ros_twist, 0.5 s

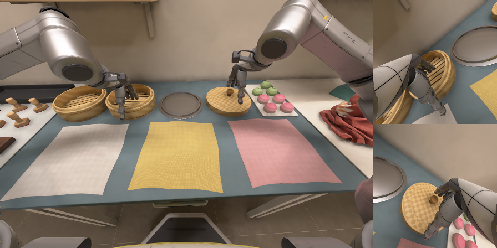R 572 -191 887, 0 0 -100, 100 0 0, 104, tips 9 -10 133, 25 112 135, 7 113 135, -11 113 131. L 518 218 859, 0 0 -100, -100 0 0, 104, tips 9 10 133, 25 -112 135, 6 -113 135, -11 -113 131. Base. Head 0 46. Camera 135 0 1155, 69 0 -72, 0 -100 0

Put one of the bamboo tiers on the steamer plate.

right_twist: {linear: {x: 0.000, y: 0.000, z: 0.000}, angular: {x: 0.00, y: 0.00, z: 0.00}}
right_gripper: {position: 0.104}
right_thumb: {thumb_x: 0.000, thumb_y: 0.000, thumb_z: 0.000}
right_index: {index_x: 0.000, index_y: 0.000, index_z: 0.000}
right_middle: {middle_x: 0.000, middle_y: 0.000, middle_z: 0.000}
right_ring: {ring_x: 0.000, ring_y: 0.000, ring_z: 0.000}
left_twist: {linear: {x: -0.016, y: 0.024, z: -0.017}, angular: {x: 0.00, y: -0.19, z: 0.00}}
left_gripper: {position: 0.079}
left_thumb: {thumb_x: 0.006, thumb_y: -0.030, thumb_z: 0.002}
left_index: {index_x: 0.000, index_y: 0.030, index_z: 0.002}
left_middle: {middle_x: 0.000, middle_y: 0.030, middle_z: 0.000}
left_ring: {ring_x: 0.000, ring_y: 0.030, ring_z: 0.000}
cmd_vel: {linear: {x: 0.000, y: 0.000}, angular: {z: 0.000}}
head: {pan: 0.00, tilt: 0.00}
